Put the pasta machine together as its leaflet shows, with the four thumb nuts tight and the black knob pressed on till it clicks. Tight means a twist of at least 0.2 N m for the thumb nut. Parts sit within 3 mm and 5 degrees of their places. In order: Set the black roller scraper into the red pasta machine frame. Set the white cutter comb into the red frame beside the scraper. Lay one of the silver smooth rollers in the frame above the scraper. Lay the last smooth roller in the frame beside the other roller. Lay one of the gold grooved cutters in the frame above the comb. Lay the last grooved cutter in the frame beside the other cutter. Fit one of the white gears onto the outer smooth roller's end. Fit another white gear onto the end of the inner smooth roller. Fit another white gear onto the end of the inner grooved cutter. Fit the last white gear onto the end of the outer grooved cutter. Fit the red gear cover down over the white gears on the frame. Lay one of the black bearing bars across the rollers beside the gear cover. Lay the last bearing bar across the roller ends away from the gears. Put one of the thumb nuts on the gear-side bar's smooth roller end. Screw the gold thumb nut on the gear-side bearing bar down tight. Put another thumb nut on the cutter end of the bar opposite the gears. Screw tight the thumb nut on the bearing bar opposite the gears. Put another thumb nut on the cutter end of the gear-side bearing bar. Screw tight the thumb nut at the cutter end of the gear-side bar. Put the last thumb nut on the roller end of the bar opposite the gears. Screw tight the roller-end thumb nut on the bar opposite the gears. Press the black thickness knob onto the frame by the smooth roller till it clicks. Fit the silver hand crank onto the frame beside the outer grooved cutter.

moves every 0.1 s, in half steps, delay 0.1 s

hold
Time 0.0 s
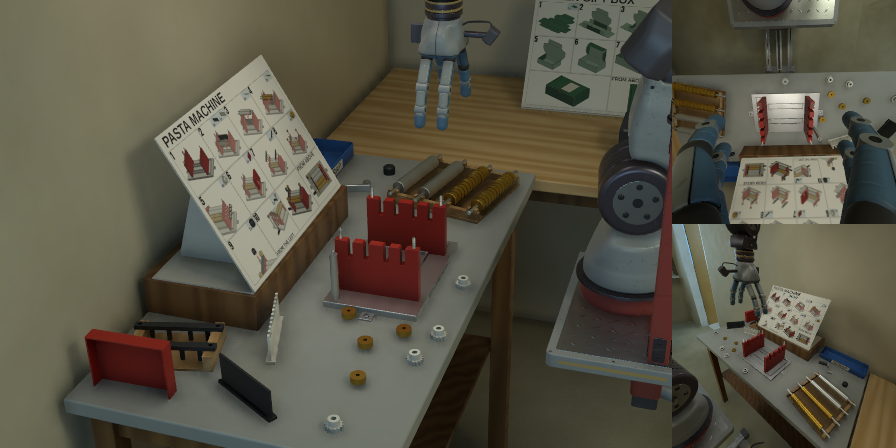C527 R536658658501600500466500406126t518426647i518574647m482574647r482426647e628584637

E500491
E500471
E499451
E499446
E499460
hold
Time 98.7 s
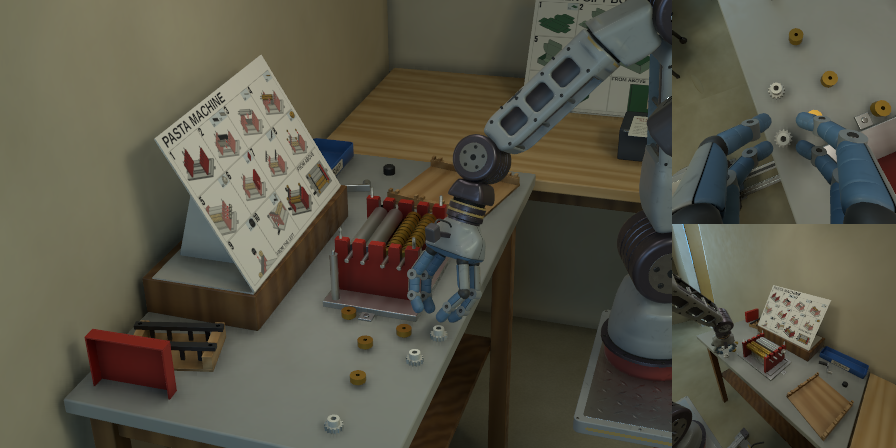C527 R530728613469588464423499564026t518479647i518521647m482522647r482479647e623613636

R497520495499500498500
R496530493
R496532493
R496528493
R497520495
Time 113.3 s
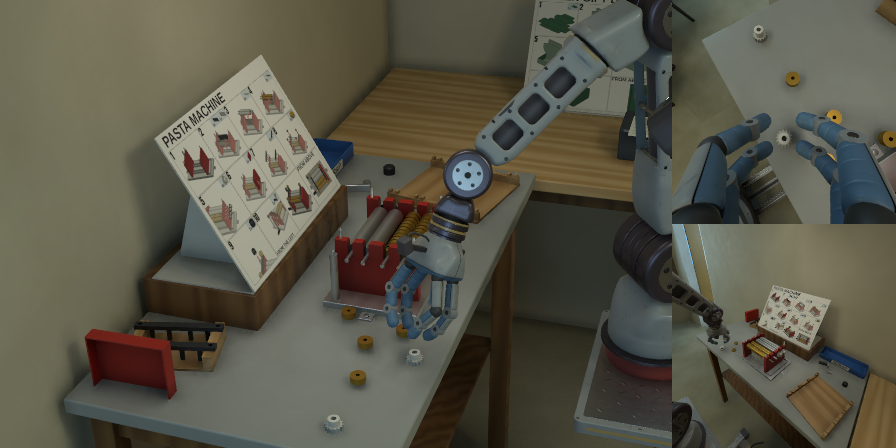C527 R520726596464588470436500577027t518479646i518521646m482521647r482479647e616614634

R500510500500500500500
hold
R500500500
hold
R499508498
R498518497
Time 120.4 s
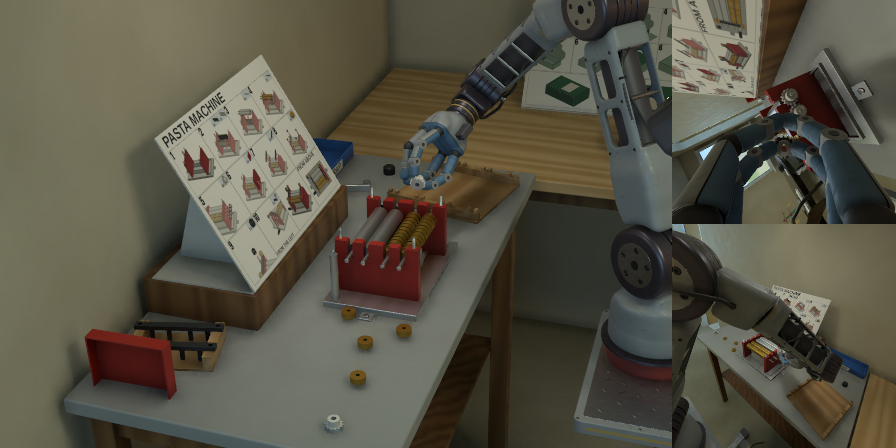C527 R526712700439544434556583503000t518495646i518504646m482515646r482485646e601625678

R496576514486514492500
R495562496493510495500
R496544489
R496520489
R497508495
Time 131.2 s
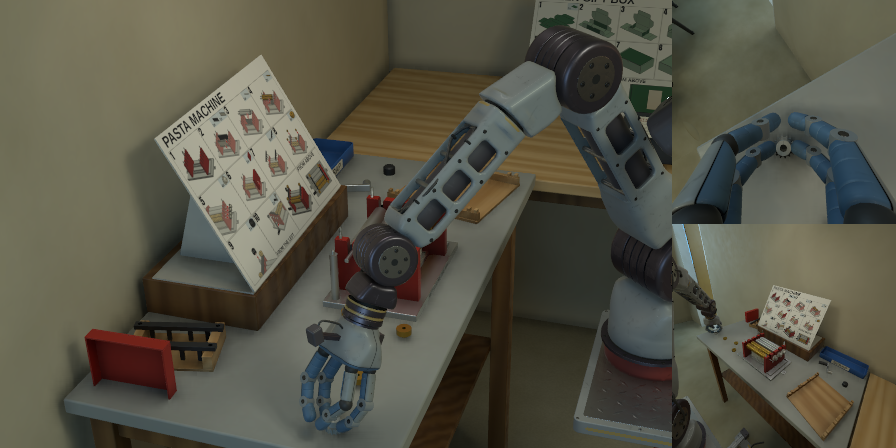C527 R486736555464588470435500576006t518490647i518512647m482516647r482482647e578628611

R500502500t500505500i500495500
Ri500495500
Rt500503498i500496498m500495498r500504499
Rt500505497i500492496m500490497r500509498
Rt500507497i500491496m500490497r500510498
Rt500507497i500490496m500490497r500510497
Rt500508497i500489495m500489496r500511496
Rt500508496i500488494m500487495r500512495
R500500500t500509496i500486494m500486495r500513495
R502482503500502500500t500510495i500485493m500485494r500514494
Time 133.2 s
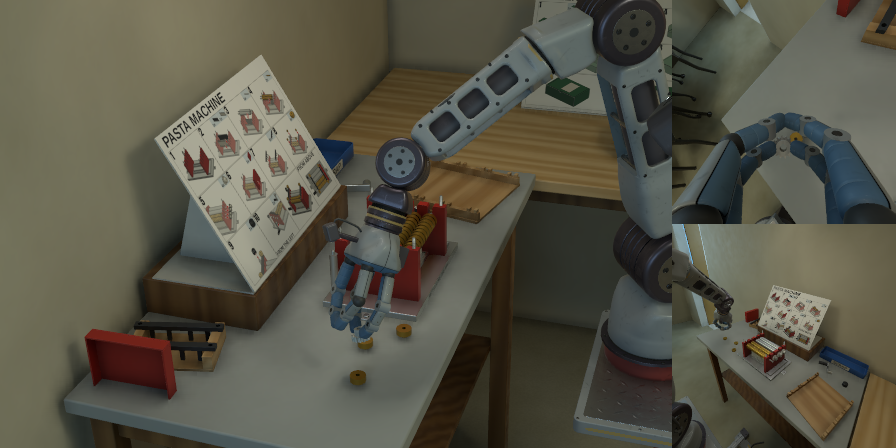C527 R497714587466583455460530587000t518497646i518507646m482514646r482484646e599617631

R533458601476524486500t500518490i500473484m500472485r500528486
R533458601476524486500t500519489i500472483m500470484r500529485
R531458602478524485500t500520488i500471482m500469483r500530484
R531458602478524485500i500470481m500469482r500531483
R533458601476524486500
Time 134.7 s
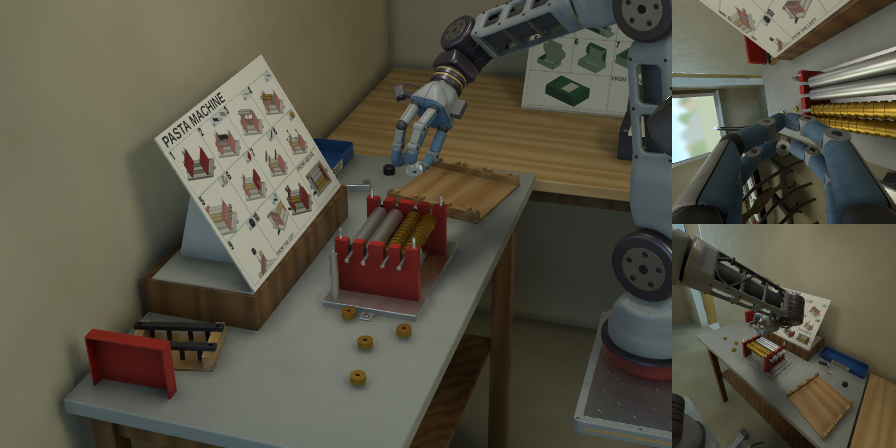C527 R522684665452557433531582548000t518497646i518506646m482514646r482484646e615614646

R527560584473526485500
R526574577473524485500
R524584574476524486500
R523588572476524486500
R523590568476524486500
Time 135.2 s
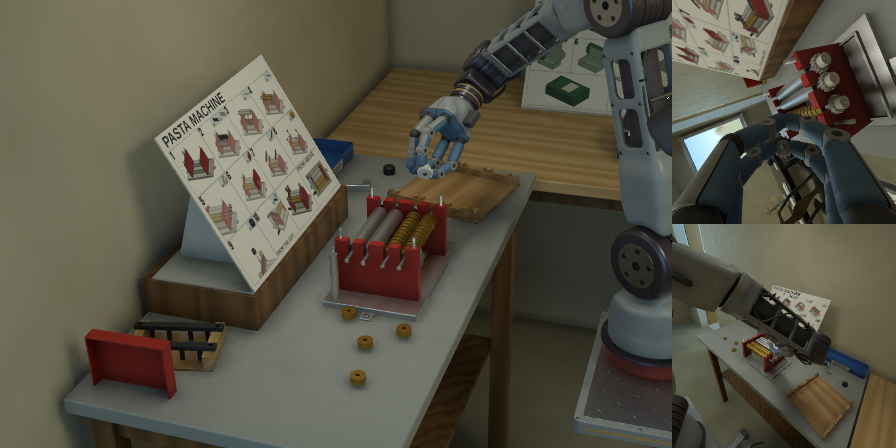C527 R529701689442547433551585516000t518497646i518506646m482514646r482484646e606620667

R522590561479524487500
R513584539483518491500
R504576511489512493500
R499560494
R495538487
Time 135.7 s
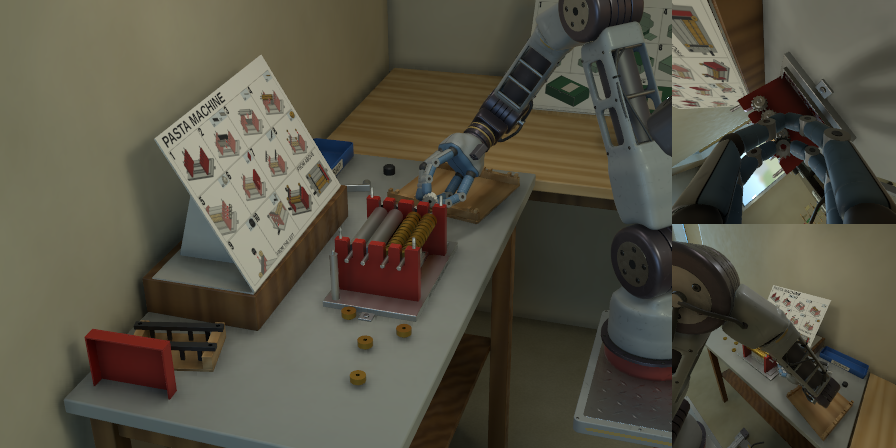C527 R532723699436541436559581493000t519497646i518506646m482514646r482484646e601627683

R495518491
R500506496
hold
R500500500
R500500500
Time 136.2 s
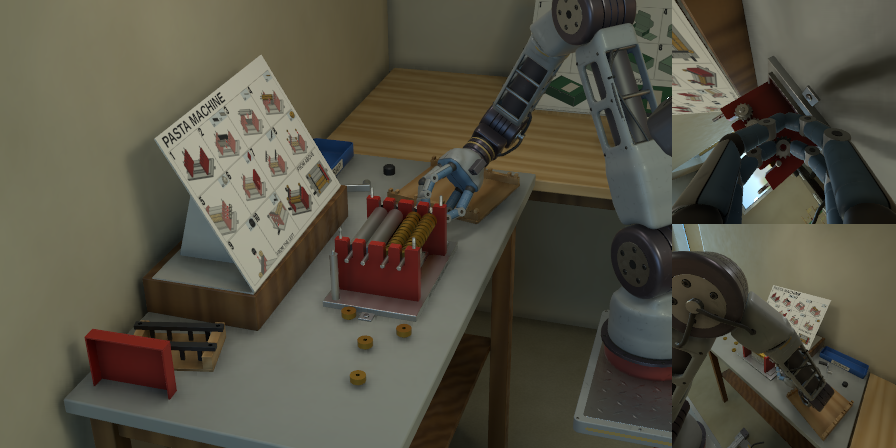C527 R532726697436542436559581494000t518497646i518506646m482514646r482484646e600628684

R503498498497502502500
R507496496492502502500
R508494493490502503500
R508494493490502503500
R508494493490502503500
R508494493490502503500
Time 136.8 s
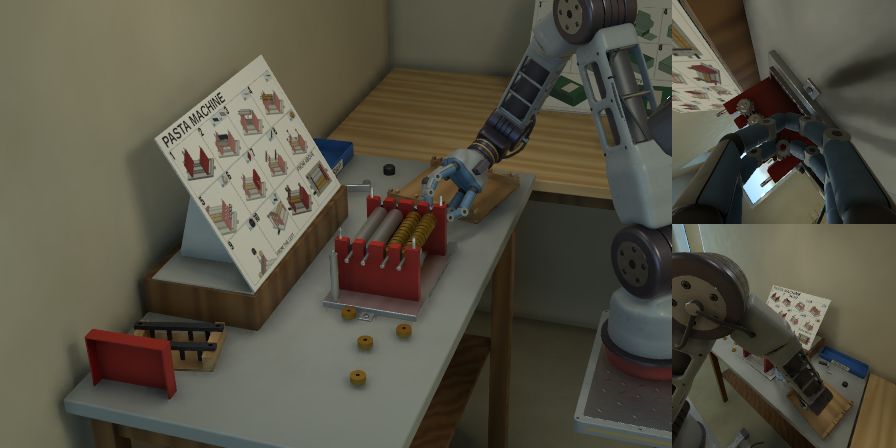C527 R533725696434536435557581487000t518497646i518506646m482514646r482484646e601628685

R508494493490502503500
R506496494491502505500
R505496493493502504500
R504496491494502501500
R500496488
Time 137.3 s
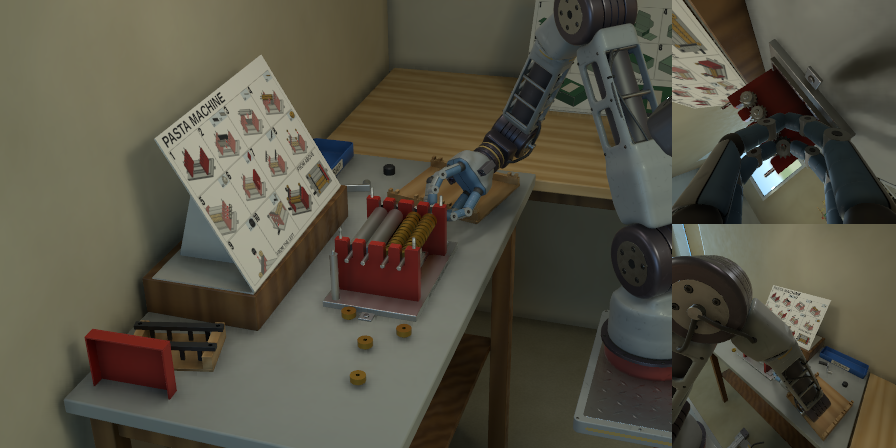C527 R535724694431529433554582480000t518497646i518506646m482514646r482484646e602629686

R498500489498500501500
R497500490
R496500489
R495500487
R496500489
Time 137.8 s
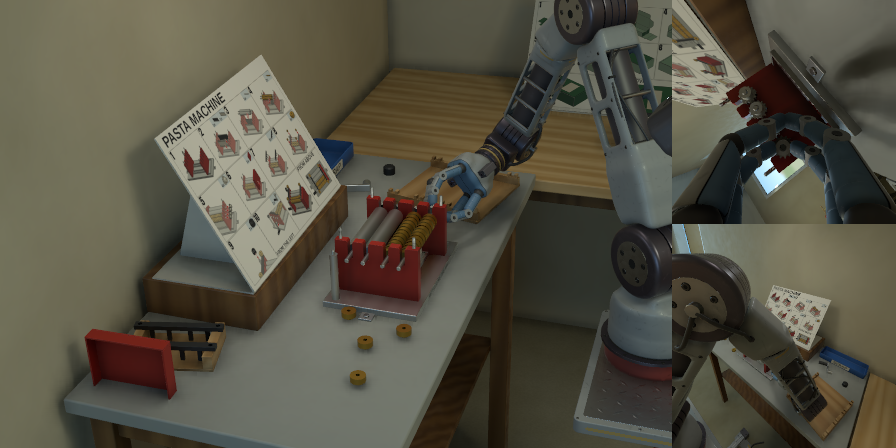C527 R534723692431528433554582479000t518497646i518506646m482514646r482484646e601628685

R497500490
R497500488
R496502489
R496502489
R498500492
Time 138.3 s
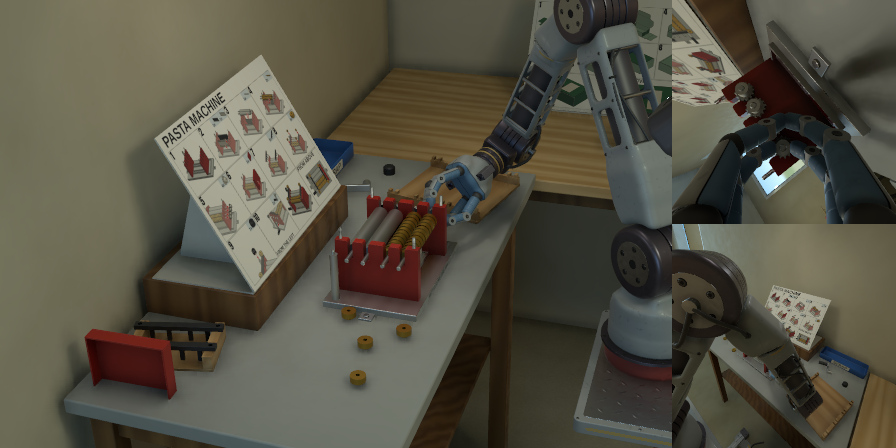C527 R533723689431528433554582479000t519497646i518506646m482513646r482484646e601627683

R500500500
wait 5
Rt500517490i500474484m500472485r500528486
Rt500504496i500489493m500485493r500516493
Rt500488500i500508499m500501499r500501499
Rt500483501i500515501m500508500r500495500
Rm500509500r500494500
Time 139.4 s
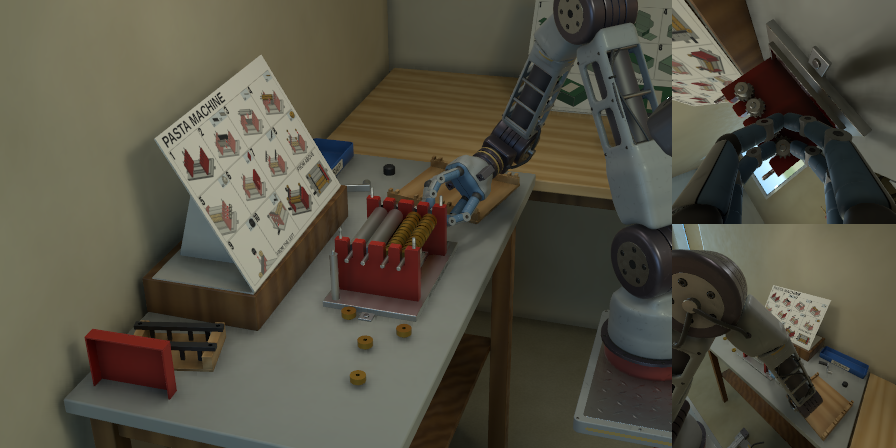C527 R533723689431528433554582479002t518490645i518509644m482514646r482483646e601628683

Rm500508501
Rm500503501
R501500502m500500501r500500501
R504498511m500499500r500501500
R510496526r500501500
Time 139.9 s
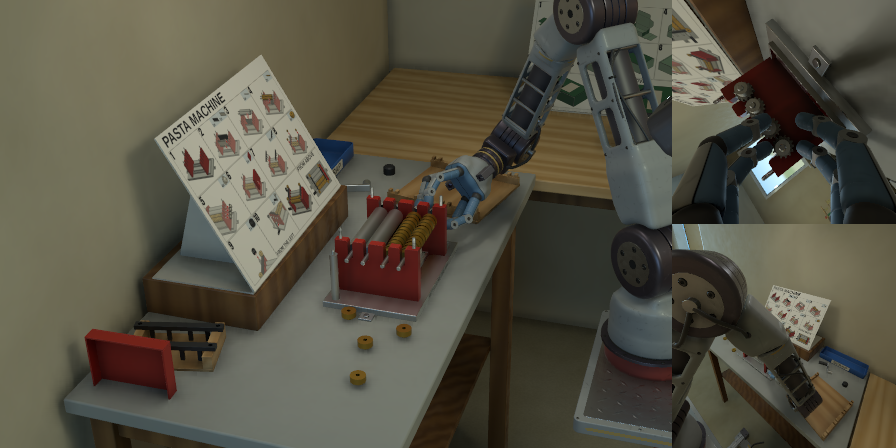C527 R533723689431528433554582479026t518479647i518521646m482522647r482478646e601628683

R513482534
R511458531
R508448521
R503456510
R499472503
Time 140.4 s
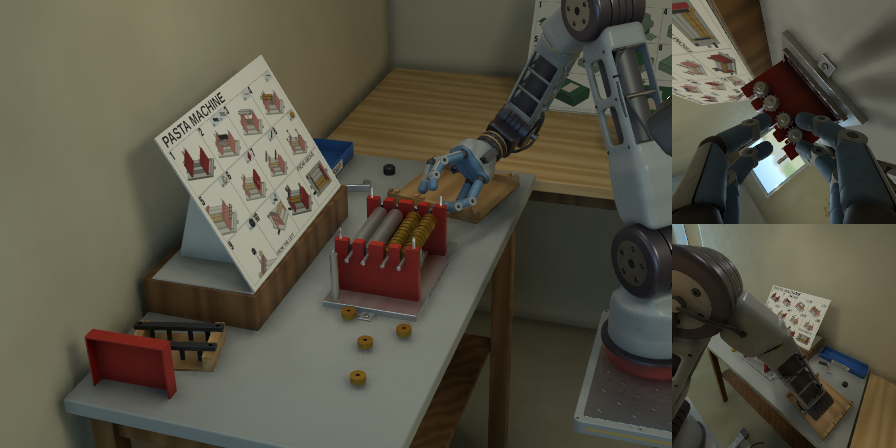C527 R536715696431528433554582479026t518479647i518521646m482521647r482479646e605625681

R500488500
hold
hold
hold
hold
Re499496505
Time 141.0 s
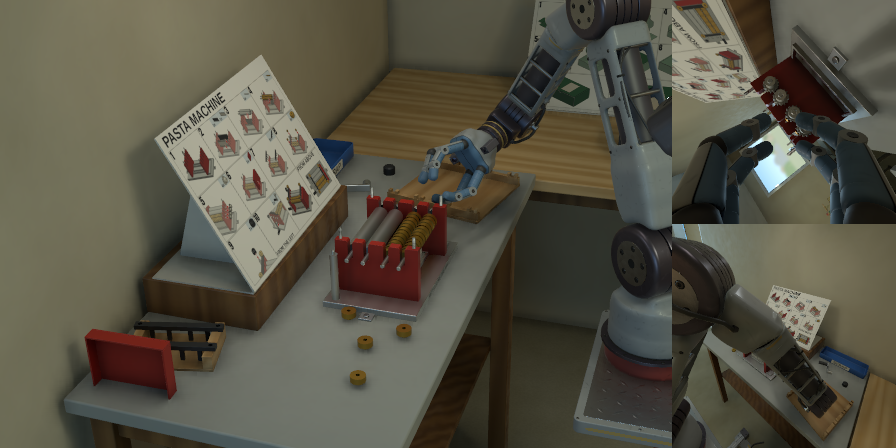C527 R536713696431528433554582479026t518479647i518521646m482521647r482479646e605625680

Re495492512
R500502500e493486516
Re491484521
Re489480525
Re490478527
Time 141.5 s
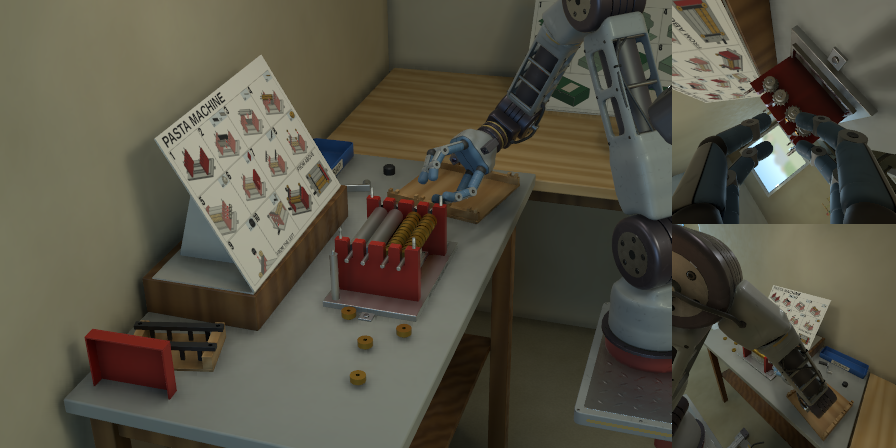C527 R536713696431528433554582479026t518479647i518521646m482521647r482479646e603621684

Re488478528
Re488478528
Re488480528
Re490480527
R500500500e491482524
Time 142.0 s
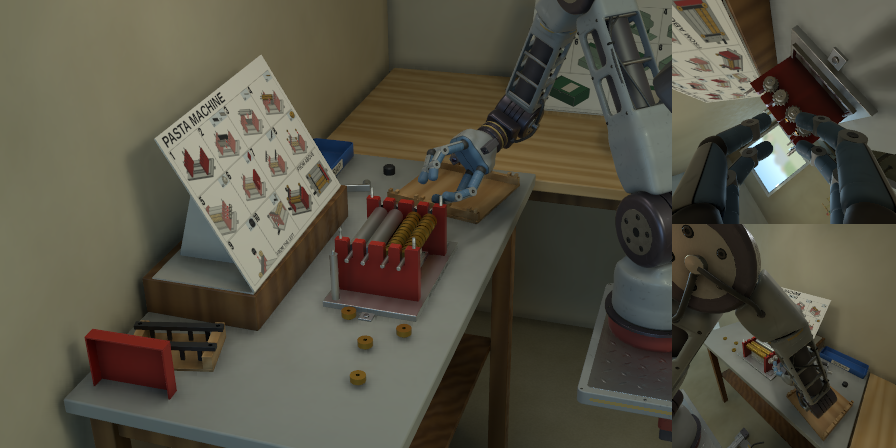C527 R536713696431528433553582479026t518479647i518521646m482521647r482479646e601617690

Re491484521
R500500500e494488517
Re495492512
R500498500
R500498500
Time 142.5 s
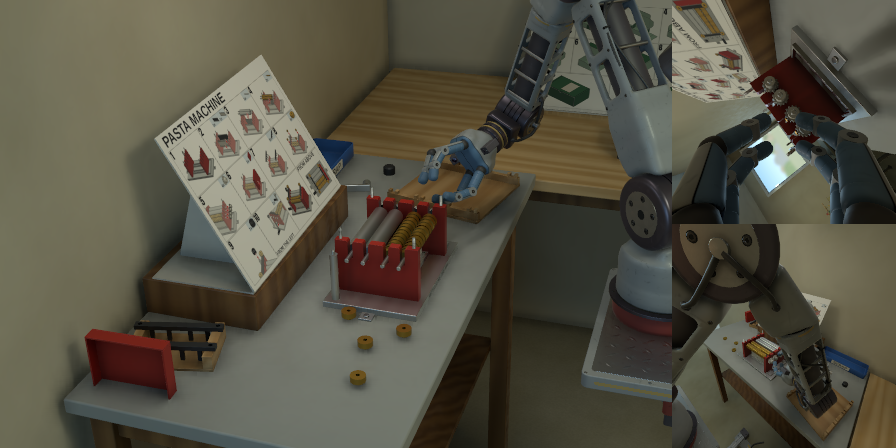C527 R536713696431528433553582479026t518479647i518521646m482521647r482479646e599613695

hold
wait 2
B507500500
B521500500
B538500500
B550500500
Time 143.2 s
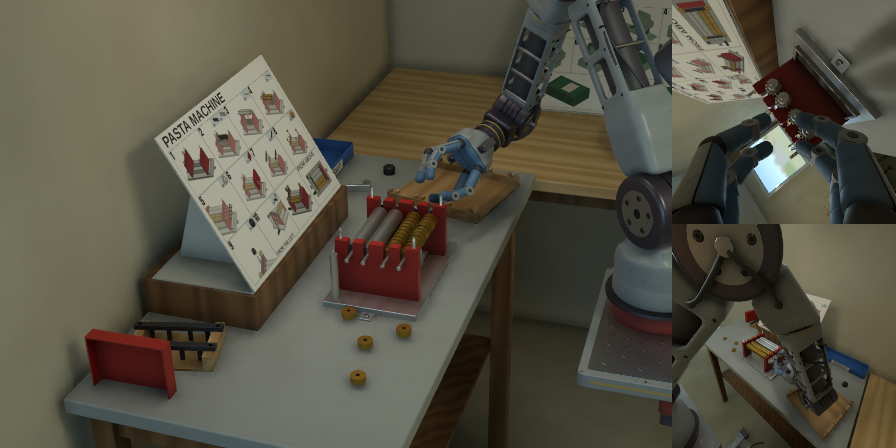C527 R531713697431528433553582479026t518479647i518521646m482521647r482479646e592613698

B557500500
B559500500
B555499500
B545499500
B531500500
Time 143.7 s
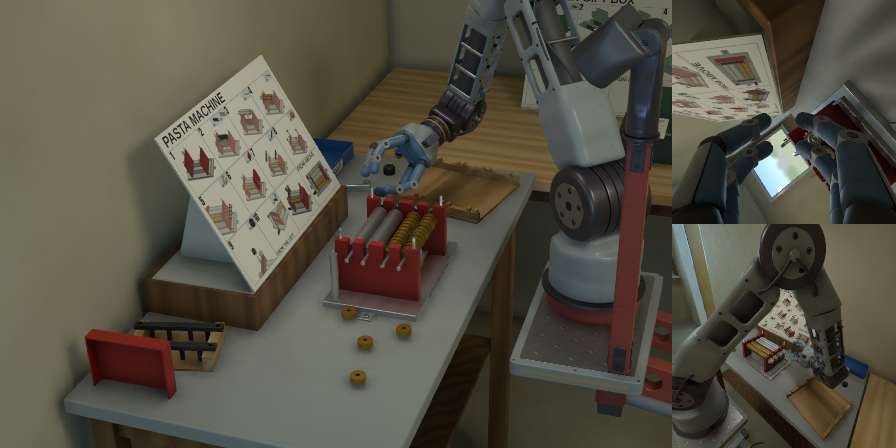C527 R506713707431528433554582479026t518479647i518521646m482521647r482479646e570613706

B514500501
hold
hold
hold
hold
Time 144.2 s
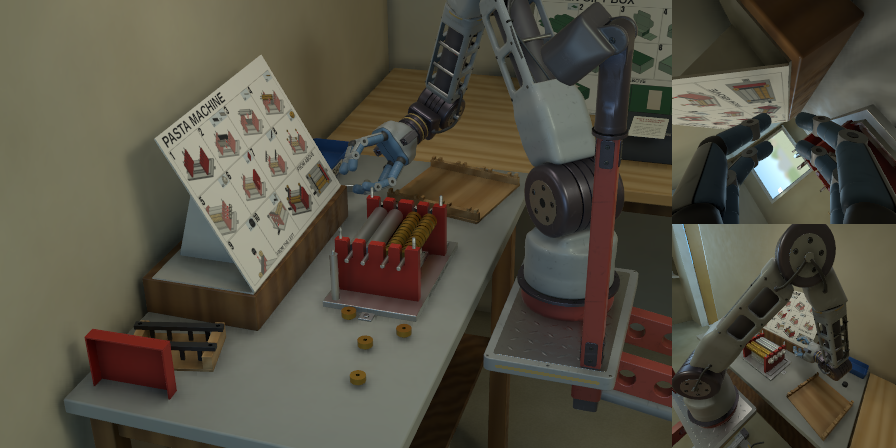C527 R499713709431528433554582479026t518479647i518521646m482521647r482479646e562613709

hold
R491494489504494502500
R482486476507488505500
R471478461513482506500
R465472451517476509500
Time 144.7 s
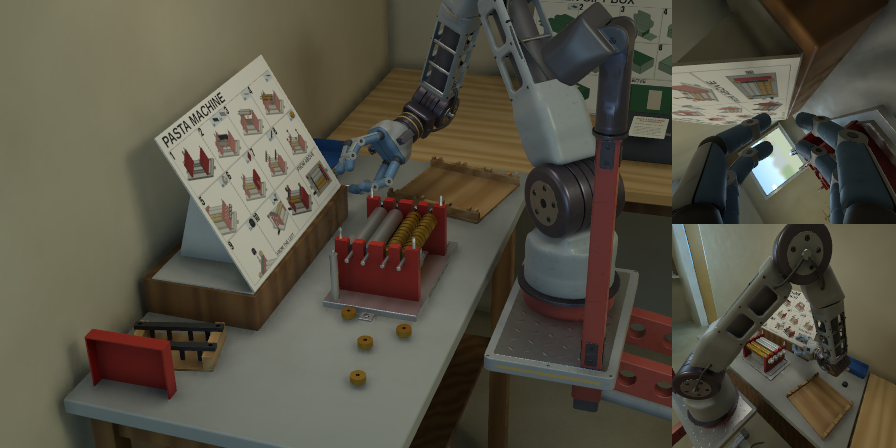C527 R496711706434529430553584485026t518479647i518521646m482521647r482479646e561612707

R457468442519472510500
R455466438520470511500
R458470434520468511500
R461474432520468511500
R464476429520470511500
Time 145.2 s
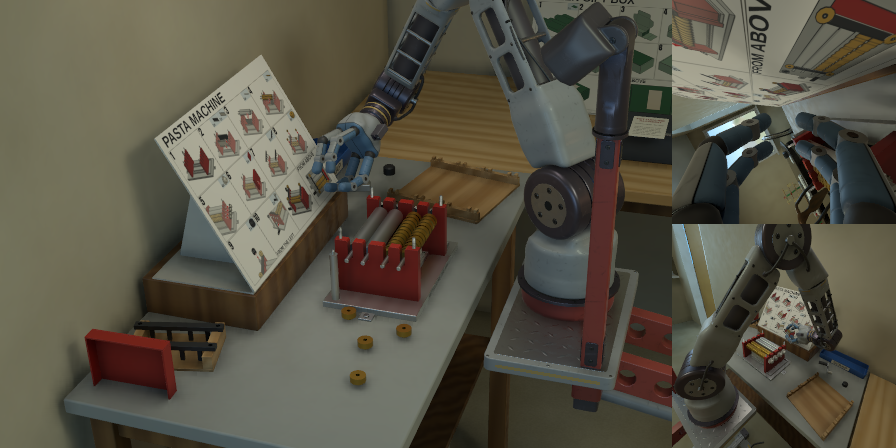C527 R486703690451537421545588513026t518479647i518521646m482521647r482479646e555607694

R467478427521470513500
R471484425521470513500
R475490424520470511500
R479492422520470511500
R481496419520468511500
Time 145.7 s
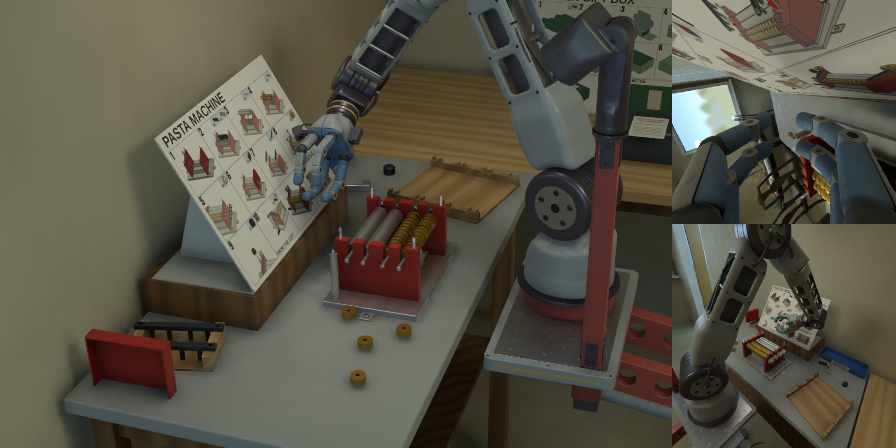C527 R479699670469548418528587541026t518479647i518521646m482521647r482479646e551603681

R486500416520468511500
R486502416520470511500
R488502415521470513500
R488504415521470513500
R488504415520470511500
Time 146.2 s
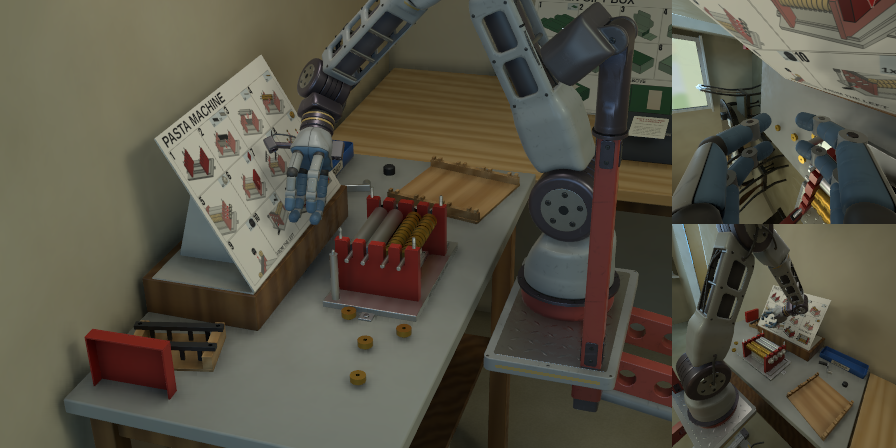C527 R476700648486561422504579561026t518479647i518521646m482521647r482479646e550600669

R483504418520470511500
R478502421520468511500
R472504424520468511500
R465504428520470511500
R461504432521470513500
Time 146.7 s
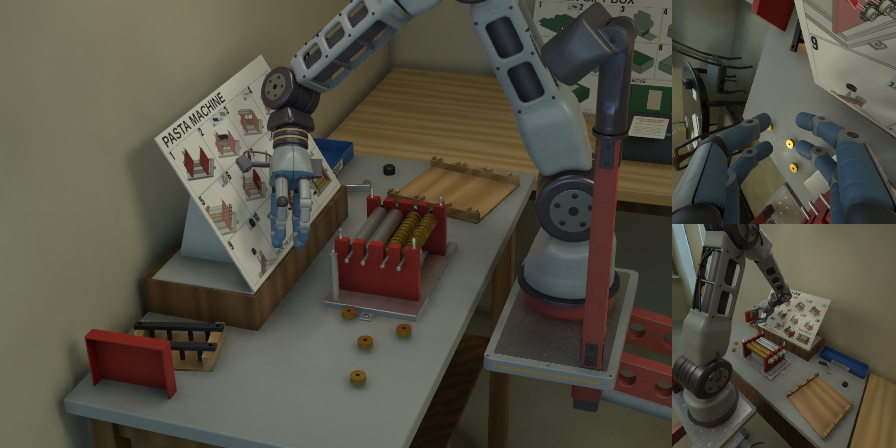C527 R470702626501576434475564573026t518479647i518521646m482521647r482479646e546600656

R454504436521470513500
R446504439520470511500
R439504443520470511500
R436504445520470511500
R432502449521470513500
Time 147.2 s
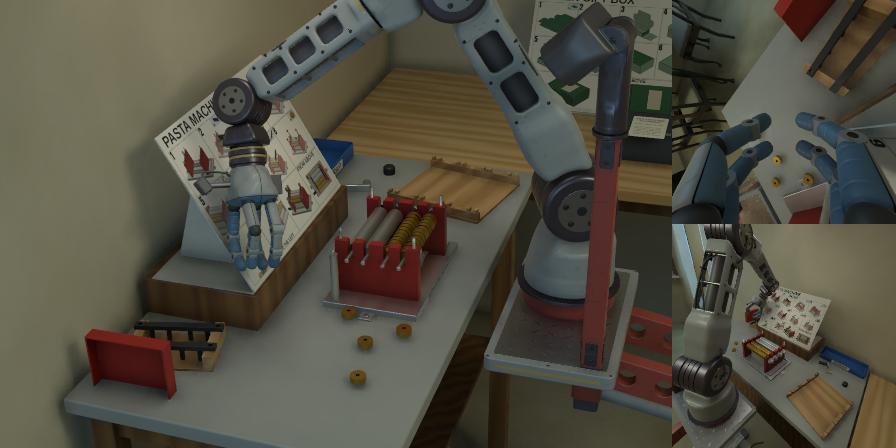C527 R456703611508587451448545573026t518479647i518521646m482521647r482479646e535606646

R428504451521470513500
R428504451520470511500
R427504450520470511500
R428504451521470513500
R428504451521470513500
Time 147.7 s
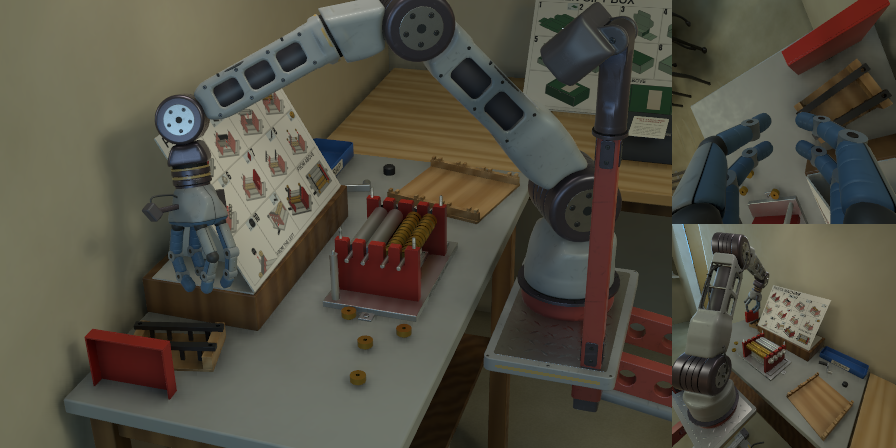C527 R437704599509595472426525562026t518479647i518521646m482521647r482479646e520618635

R427506452521470513500
R428506451520468511500
R428506451520468511500
R428506451520470511500
R438516457519474512500
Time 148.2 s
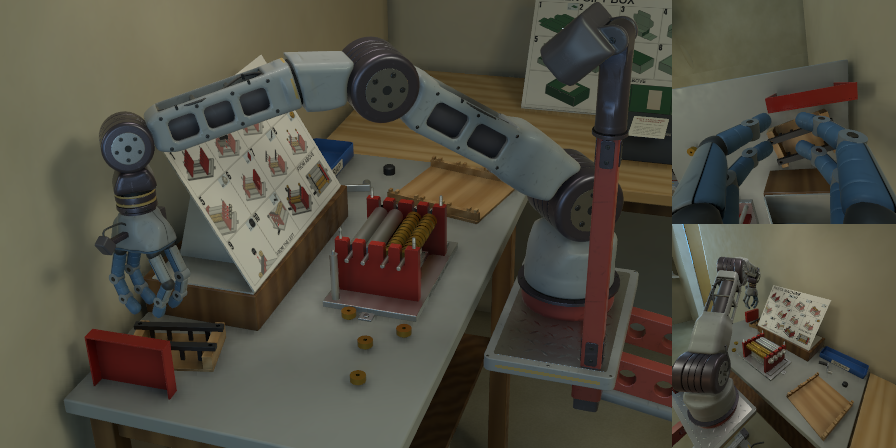C527 R418706587505600492409507541026t518479647i518521646m482521647r482479646e505639621

R450526464515478510500
R467530479508488507500
R485532490504494502500
R496516498
hold
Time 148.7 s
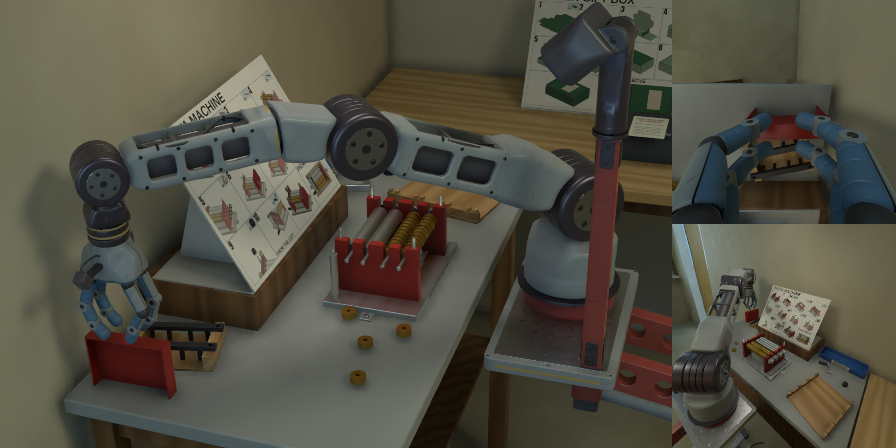C527 R411713582501600500405501531026t518479647i518521646m482521647r482479646e499653615

hold
hold
R497490502
R492482502501498502500
R494494501
R498512501
